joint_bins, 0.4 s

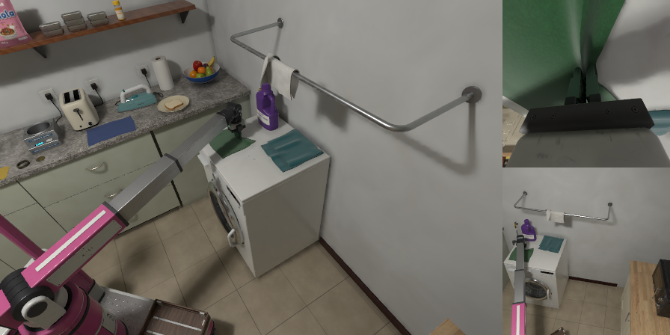R joints -67 96 318 338 0 -96 -70, 409 1094 866, 0 0 -100, 68 73 0, 5. Camera 915 -167 1860, -24 69 -68, 96 25 -9

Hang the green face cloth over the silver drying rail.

128 130 127 127 128 128 128 0
